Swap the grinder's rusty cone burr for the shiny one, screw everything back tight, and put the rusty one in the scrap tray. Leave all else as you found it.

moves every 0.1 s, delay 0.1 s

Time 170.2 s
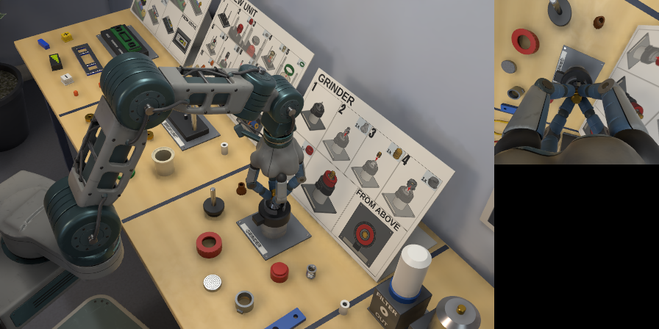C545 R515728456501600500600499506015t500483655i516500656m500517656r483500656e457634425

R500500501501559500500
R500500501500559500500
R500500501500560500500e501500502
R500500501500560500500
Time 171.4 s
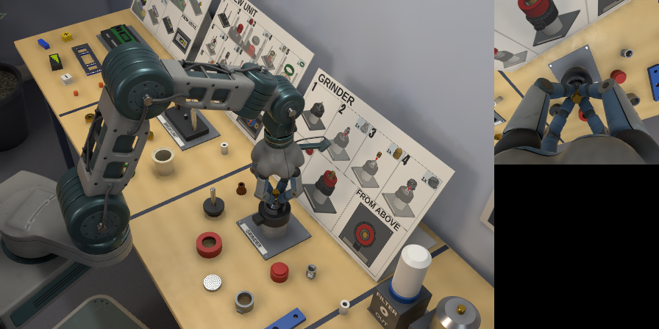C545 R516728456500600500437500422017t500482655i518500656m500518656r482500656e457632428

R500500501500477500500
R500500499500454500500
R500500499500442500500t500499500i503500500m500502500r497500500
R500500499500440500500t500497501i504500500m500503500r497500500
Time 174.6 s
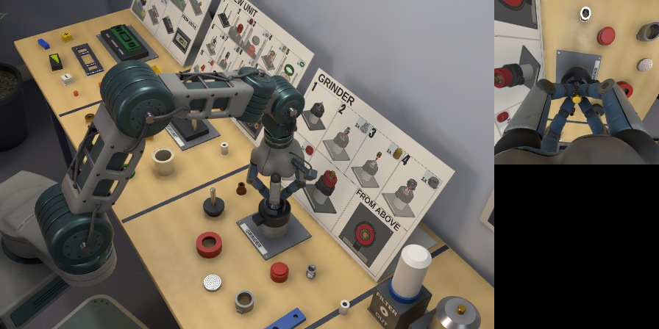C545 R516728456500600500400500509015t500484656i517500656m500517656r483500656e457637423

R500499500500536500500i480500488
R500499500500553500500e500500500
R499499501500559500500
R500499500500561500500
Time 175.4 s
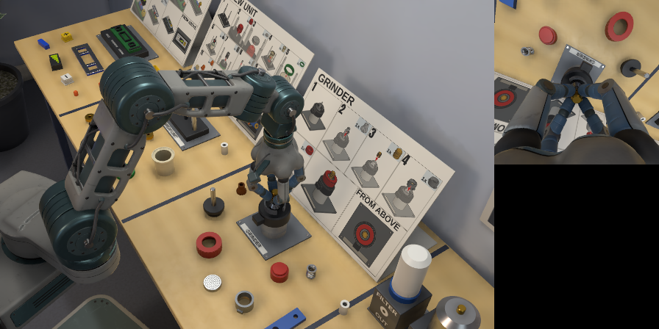C545 R516728456500600500485500599014t500484656i517500656m500517656r483500656e457635424

R500499501500560500500
R500499501500560500500
R500499501501560500500
R500499501501560500500
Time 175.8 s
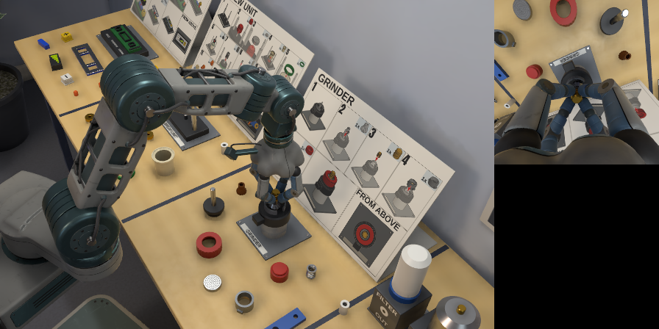C545 R516728456500600499567500574014t500484656i517500656m500517656r483500656e457635424

R500499501500560500500e500500500
R500499501500560500500
R500499501500560500500
R500499501500560500500
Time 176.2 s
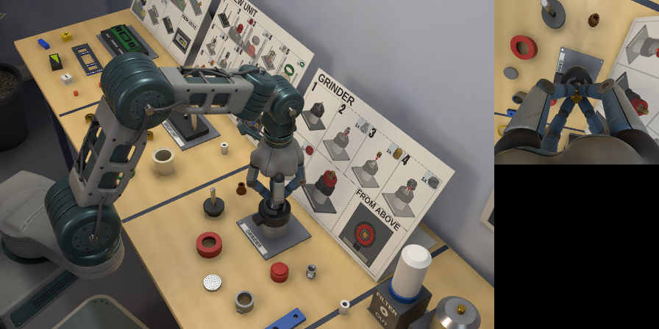C545 R515728456500600500600500496014t500484656i517500656m500517656r483500656e457634425

R500499501500560500500
R500499500500560500500
R500499500500560500500e499499500
R500499500500560499500
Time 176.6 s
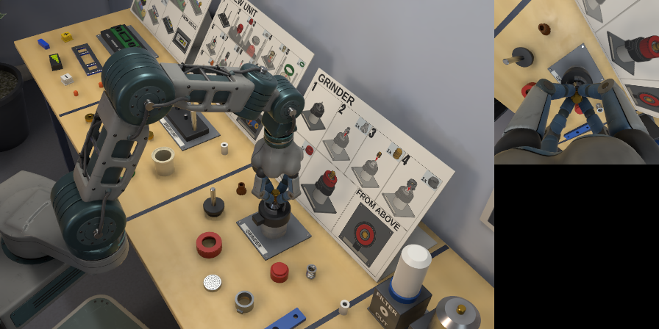C545 R515728456500600500561500421014t500484656i517500656m500517656r483500656e457633426

R500499500500560499500
R500499500500560500500
R500499500500560500500m500479487
R500499500500548500500t500506497i490500495m500489494r511500495
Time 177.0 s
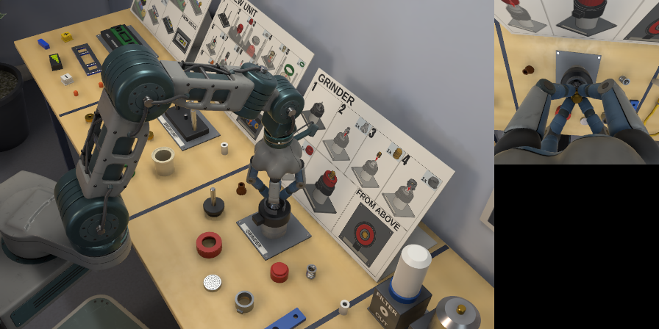C545 R516728456500600500478500403014t500484656i517500656m500517656r483500656e457632427

R500499500500526500500t500501500i501500500m500501500r501500500
R500499500500509500500t500498500i502500500m500502500r498500500e500501497
R500499500500504500500t500496500i504500500m500504500r496500500
R500500499500489500500t500494500i505500500m500505500r494500500
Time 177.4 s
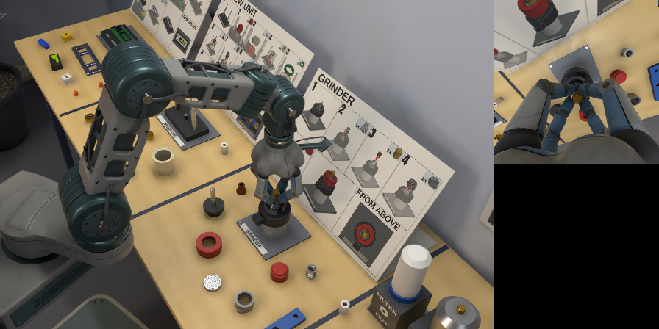C545 R516728456500600500437500422018t500482657i519500657m500519657r482500657e457632428

R500500500500464500500t500494500i505500500r494500500
R500500500500446500500t500496501i504500501m500503501
R499500500500441500500m500502501
R500500500500440500500
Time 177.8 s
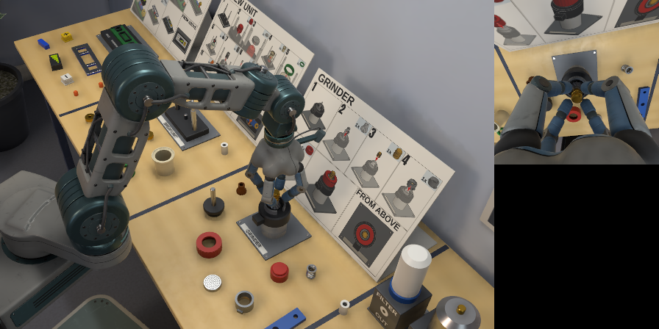C545 R516728456500600500475500403029t500476657i524500657m500524657r475500657e457632427

R500500500500440500500m500501500
R500500500500440500500e500504494
R500500500500439500500
R499500499500439500500
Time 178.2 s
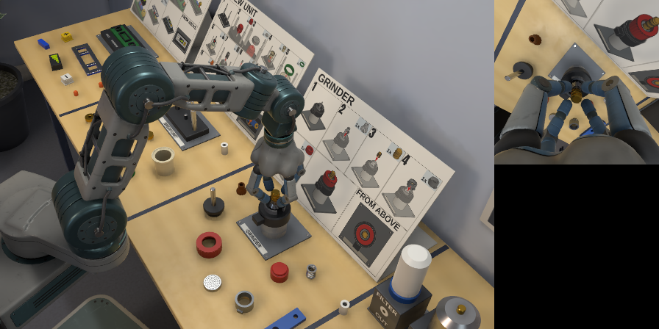C545 R516728456500600500559500419031t500475658i525500657m500525657r475500657e457633426

R500500501500440500500
R500500501500440500500
R500500500500440500500
R500500500500440500500
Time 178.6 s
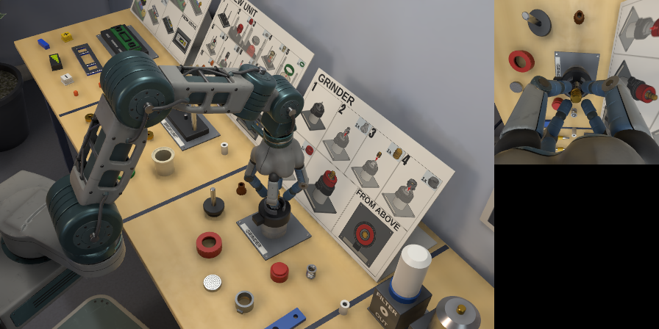C545 R516728456500600500600500494032t500475658i525500657m500525657r475500657e457634425

R500500501500440500500e501505497
R500500500499439500500
R500500499499439500500
R500500500500440500500
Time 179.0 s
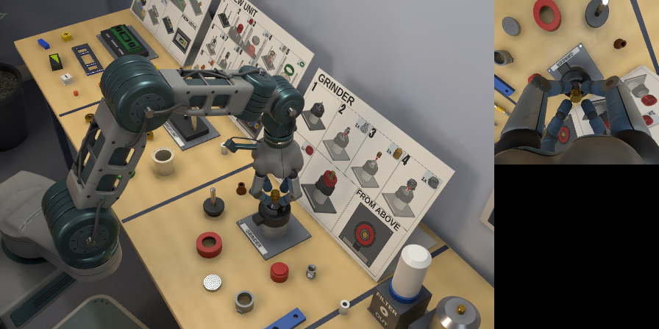C545 R516728456500600500568500574032t500475658i525500657m500525657r475500657e457635424

R500500501500440500500
R500499500500440500500
R500500500500440500500
R500500500500440500500e500504497
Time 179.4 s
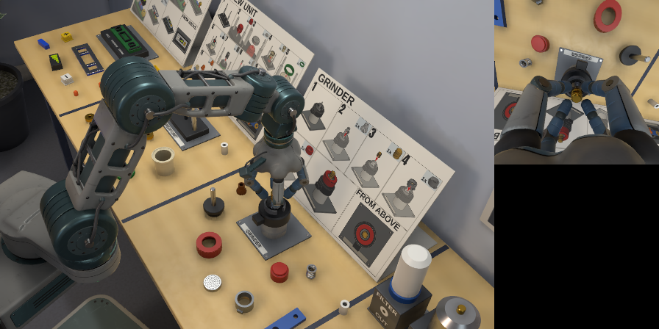C545 R516728456500600500486500599032t500475658i525500657m500525657r475500657e457635424

R499500500500440500500
R499500499500440499500
R500500500500439499500
R500500501500452500500t500512500i488500500m500488500r511500501
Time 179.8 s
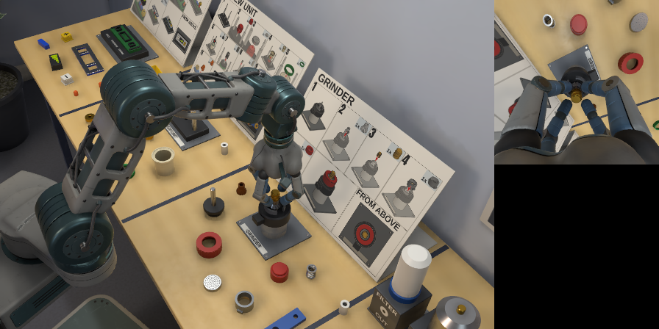C545 R516728456500600500415500553032t500475658i525500657m500525657r475500657e457636423

R500499501500474500500
R501500500500491500500t500509500i489500500m500488500r512500500
R500500500t500500499i500500499m500499499r503500499
Rt500509495i489500493m500490494r509500494
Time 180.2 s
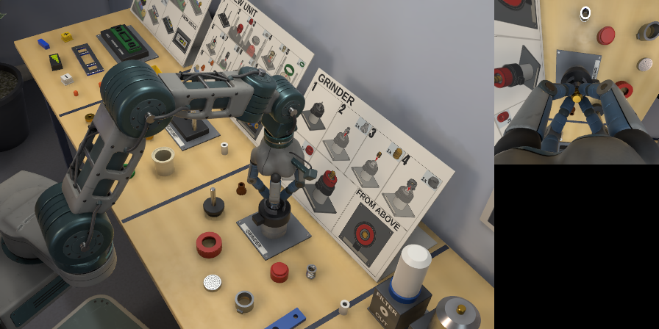C545 R516728456500600500400500509016t500482659i518500659m500518659r482500659e457637423

Rt500515492i480500488m500482489r517500489
Rt500514493i481500490r517500491
R500499500500504499500r517500491
R500499500500524500500
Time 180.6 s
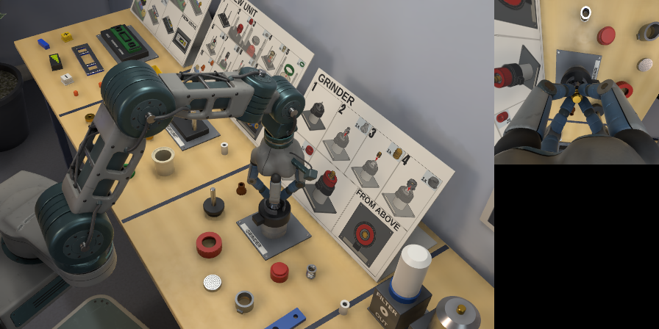C545 R516728456500600500400500509015t500483658i517500658m500517658r484500657e457637423

R500499500500547500500m500482490e500501500
R500499500500558500500t500514493i480500489m500481489r518500490
R500499500500560500500t500515492i478500488m500479488r520500489
R500499500500560500500t500517491i476500486m500477486r522500487
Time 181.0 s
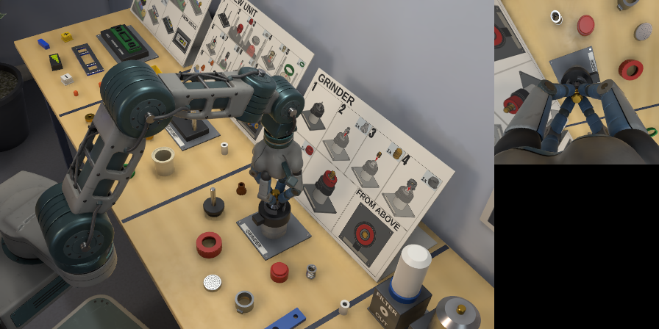C545 R516728456500600500420500561014t500483658i517500658m500517657r484500657e457637423

R500499500500560500500i475500485m500476485r523500486
R500499500500560500500e501500500
R500499500500560500500
R500499500500560500500
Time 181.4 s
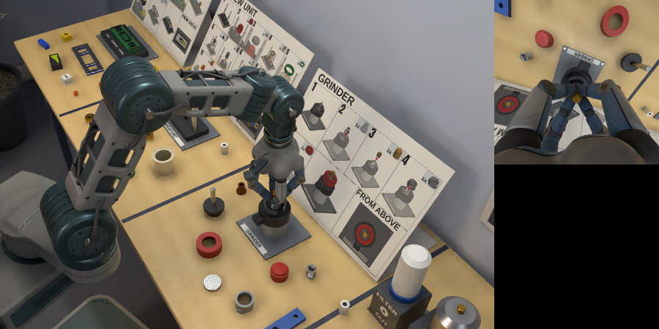C545 R516728456500600500496500600014t500484658i517500658m500516657r484500657e457636423

R500499500500560500500
R500499500501560500500
R500499500501561500500
R500499500500561500500e500500500
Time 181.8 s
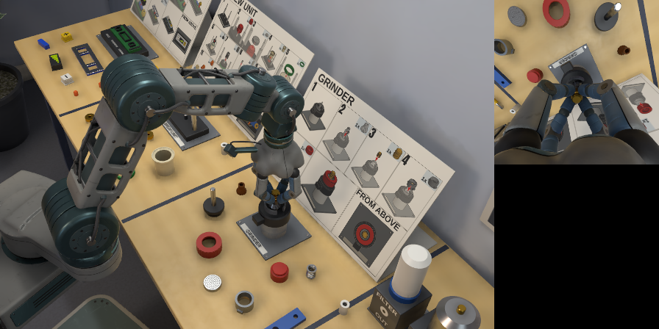C545 R516728456500600500574500567014t500484658i517500657m500517657r484500657e457635424

R500499500500560500500
R500499500500560500500
R500499500500560500500
R500499500500560500500
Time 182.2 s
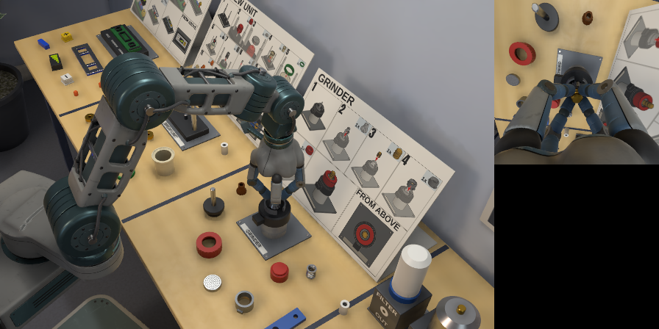C545 R515728456500600500599500485014t500484658i517500657m500516657r484500657e457634425

R500499500500560499500
R500499500500560500500
R501499500500560500500e499500500
R501499500500560500500
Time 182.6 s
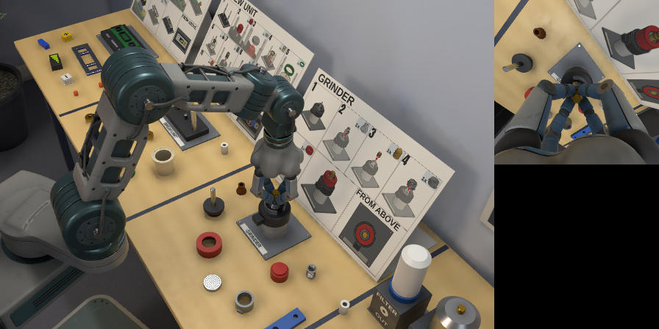C545 R515728456500600500552500414014t500484658i517500657m500517657r484500657e457633426

R500499500500560499500
R500500500500560499500
R500499500500556500500t500513493i481500490m501481490r518500490
R501499500500537500500t500505498i493500497m500493497r506500497
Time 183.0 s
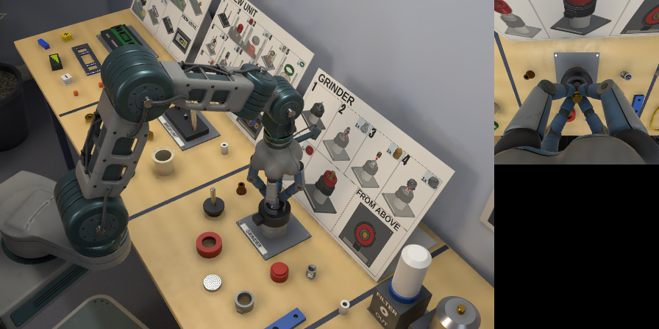C545 R516728456500600500467500405014t500484658i517500657m500517657r484500657e457632427

R500499500500517500500t500499500i501500500m500501500r499500500
R500499499500506500500t500497500i503500500m500503500r497500500
R500500499500499500500t500495500i505500500m500505500r495500500
R500500500500478500500t500492499i508500499m500508499r492500499
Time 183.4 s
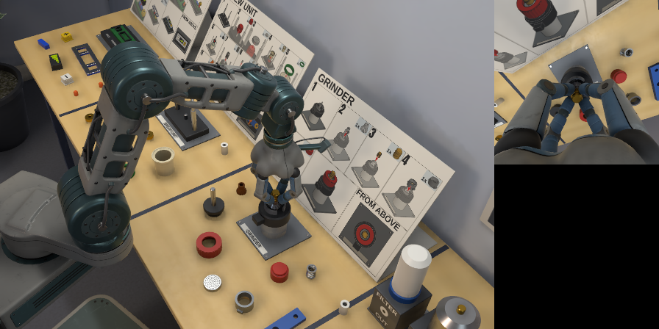C545 R516728456500600500436500423019t500481658i519500658m500519658r481500658e457631428

R499500500499456500500i506500500m500506500r493500500e501503496
R500500500499445500500t500497500i503500500m500503500r497500500
R500500500500443500500
R500500501501443500500
